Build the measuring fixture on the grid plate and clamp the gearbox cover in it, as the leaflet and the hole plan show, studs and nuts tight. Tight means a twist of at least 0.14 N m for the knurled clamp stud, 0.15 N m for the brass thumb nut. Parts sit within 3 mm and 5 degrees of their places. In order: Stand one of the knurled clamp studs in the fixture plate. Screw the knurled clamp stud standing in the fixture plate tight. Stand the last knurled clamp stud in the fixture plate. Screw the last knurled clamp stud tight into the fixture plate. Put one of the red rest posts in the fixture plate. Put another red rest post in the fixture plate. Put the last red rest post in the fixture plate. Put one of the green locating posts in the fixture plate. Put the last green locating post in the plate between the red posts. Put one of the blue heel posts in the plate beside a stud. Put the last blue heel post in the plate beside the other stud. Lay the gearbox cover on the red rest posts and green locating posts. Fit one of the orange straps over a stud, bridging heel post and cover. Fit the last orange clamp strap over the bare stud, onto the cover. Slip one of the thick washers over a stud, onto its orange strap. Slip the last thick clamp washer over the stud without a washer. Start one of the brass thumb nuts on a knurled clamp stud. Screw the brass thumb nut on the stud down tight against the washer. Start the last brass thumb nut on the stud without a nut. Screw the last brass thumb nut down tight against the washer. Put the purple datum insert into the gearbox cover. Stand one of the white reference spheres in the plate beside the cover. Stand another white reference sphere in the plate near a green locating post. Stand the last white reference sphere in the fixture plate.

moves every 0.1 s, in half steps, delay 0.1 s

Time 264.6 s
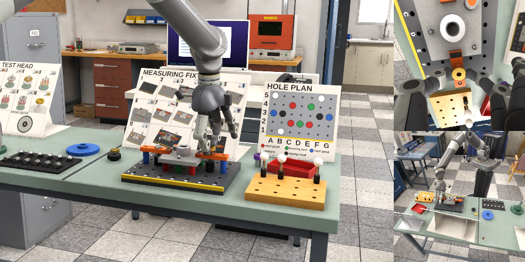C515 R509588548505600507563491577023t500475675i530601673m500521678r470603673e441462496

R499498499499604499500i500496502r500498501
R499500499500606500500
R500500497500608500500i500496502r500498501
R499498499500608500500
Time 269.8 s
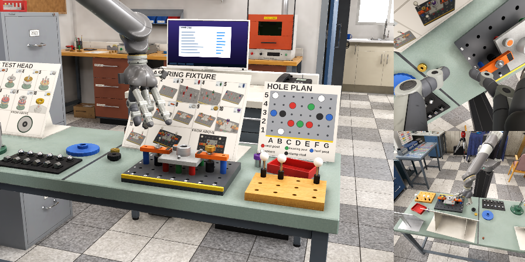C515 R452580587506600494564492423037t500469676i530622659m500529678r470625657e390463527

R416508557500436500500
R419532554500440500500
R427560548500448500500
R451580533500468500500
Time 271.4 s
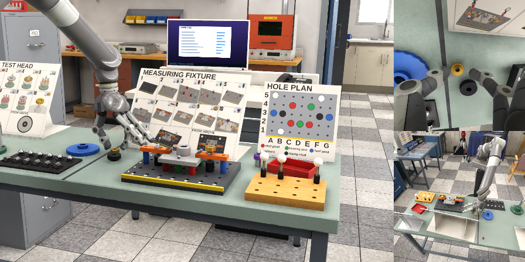C515 R432606601508600497593491464037t500469676i530622659m500529678r470625657e386477535

R501514499
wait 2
Rt500499500
hold
R499502501t500504500i500502498m500495500
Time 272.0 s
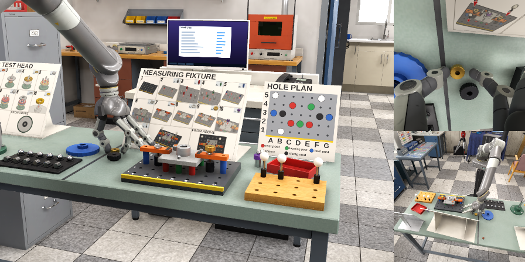C515 R432607601508600497593492464037t500469675i530622659m500529678r470625657e387478535

R496502501
R496500501m500495500
Rt500504500i500503497m500495500
Rt500504500m500495500
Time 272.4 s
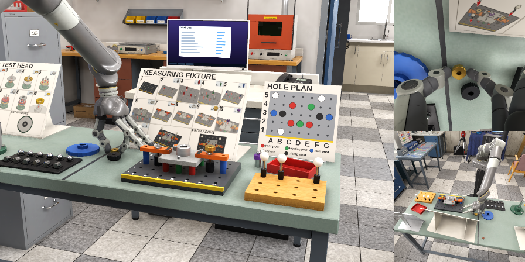C515 R431607601508600497593491464027t500473676i530621660m500524678r470625657e386478535

Rt500499500m500495500
Rt500502499i500503497m500496498r500499501
R500502500t500506498i500500499m500490496r500495504
Rt500512497i500496503m500484494r500493506
Rt500512496i500494505m500484494r500493506
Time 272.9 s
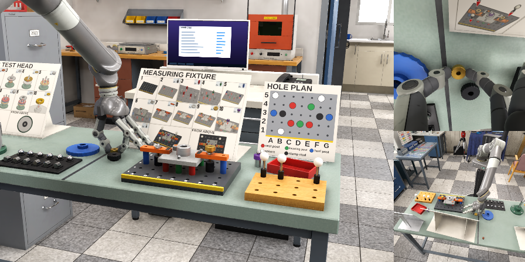C515 R431608601508600497593491464025t500473675i530617664m500521677r470621660e386478535

Ri500494504r500492506
R500494500i500496503m500484494r500492506
R500480500t500511497i500496502r500492506
R500456500i500495503r500492505
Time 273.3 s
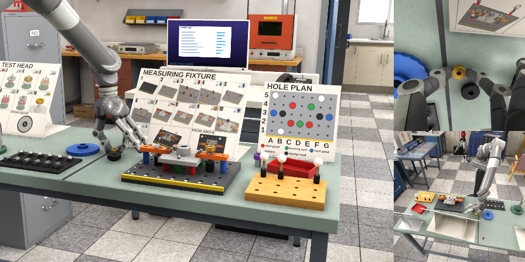C515 R431606601508600497593491464024t500474675i530610669m500521677r470612667e386477535

R501432499r500492505
R509414492500494500500i500494504
R522404479500482500500i500494503r500493504
R538416461500466500500
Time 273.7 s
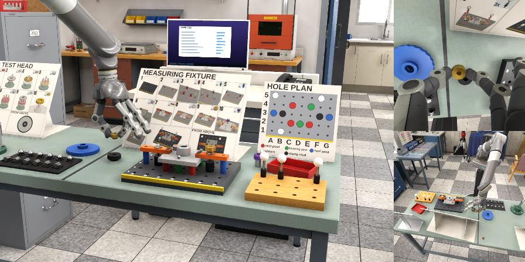C515 R433588599508600498595491470024t500474675i530603673m500521677r470604672e385465529

R555440445499448501500
R565466435497438500500i500496502r500497501
R570486431500434500500
R570498428499434501500i500495502r500498501
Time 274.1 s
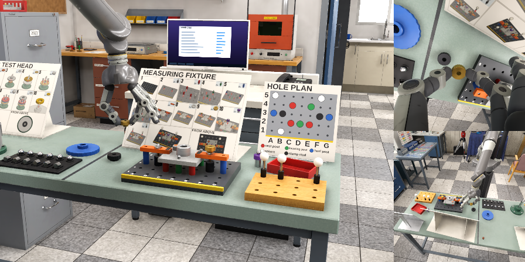C515 R446580586509600502599491514024t500474675i530599675m500521677r470598675e396453518

R571502427499434501500r500497501
R573502428499434501500
R573500428500436500500
R567502431500442500500
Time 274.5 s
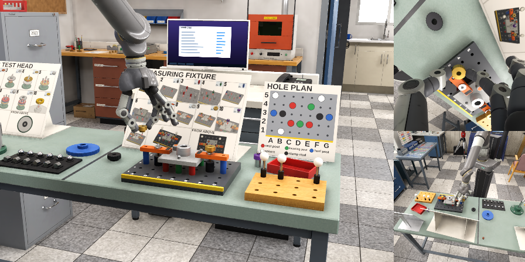C515 R462580570507600505579491560024t500474675i530595676m500521677r470595676e410448507

R560506435500452500500
R544514450500468500500
R522520477
R506518494
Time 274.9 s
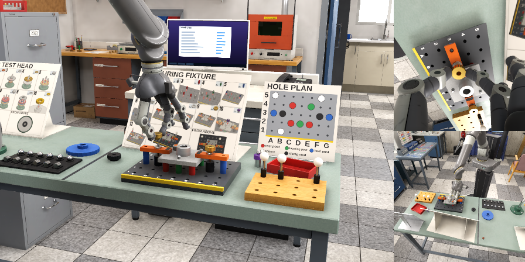C515 R471583559505600507562491578024t500474675i530595676m500521677r470595676e420448500

hold
hold
hold
R500500500500498500500
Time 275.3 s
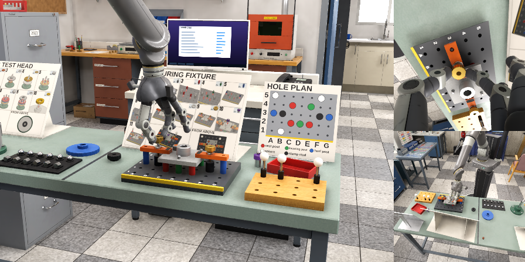C515 R471584559505600507562491578024t500474675i530595676m500521677r470595676e420448501

hold
hold
R500500500501500499500
R499502501502500496500
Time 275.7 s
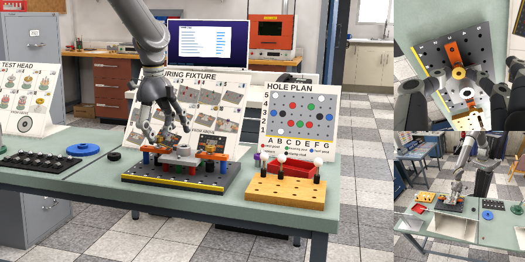C515 R471584560506600507561491578024t500474675i530595676m500521677r470595676e420448501

R499504501502500496500
R499508499
R501510499
R500510500
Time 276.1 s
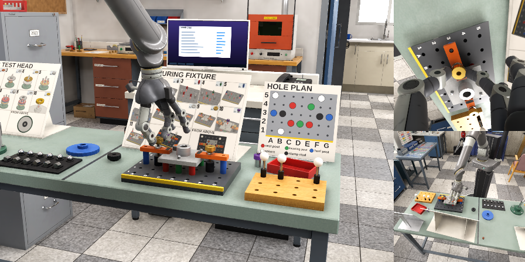C515 R471586560507599508561489578024t500474675i530595676m500521678r470595676e420449501

R499506501
R500500500
hold
hold
hold
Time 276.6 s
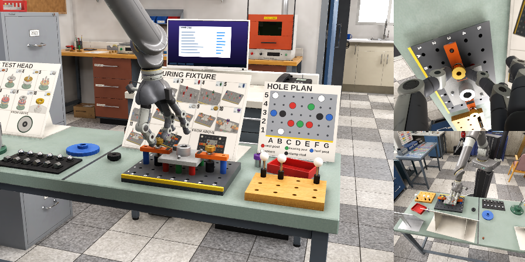C515 R471586560507599508561490578024t500474675i530595676m500521678r470595676e420449501

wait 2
R499500501500528500500t500513495i500499500m500481493
R499500501501558501500t500514495m500479492
R500500503501582501500t500515495
R500500503501600501500m500478491r500499500
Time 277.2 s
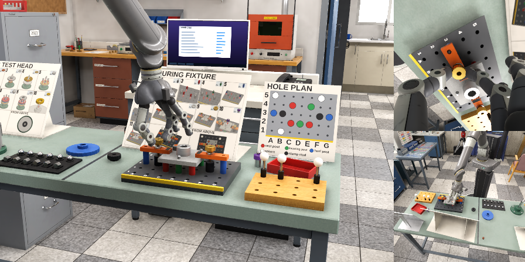C515 R471586560508599506581490557024t500475675i530594676m500522678r470595676e415449506

R500498503499608501500
R500498503499608501500
R500500503500610500500
R500500503500610500500
